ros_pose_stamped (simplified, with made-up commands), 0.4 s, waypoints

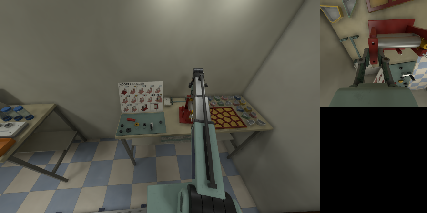R 796 -177 180, 0 -1 -100, -98 18 -1, 21. Base. Camera 37 165 791, 72 -5 -69, -6 -100 0
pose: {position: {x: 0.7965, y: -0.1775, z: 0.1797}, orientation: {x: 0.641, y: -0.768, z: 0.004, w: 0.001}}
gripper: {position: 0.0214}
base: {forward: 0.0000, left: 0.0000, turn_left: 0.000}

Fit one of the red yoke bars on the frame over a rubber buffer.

pose: {position: {x: 0.7964, y: -0.1765, z: 0.1703}, orientation: {x: 0.644, y: -0.765, z: 0.003, w: 0.000}}
gripper: {position: 0.0119}
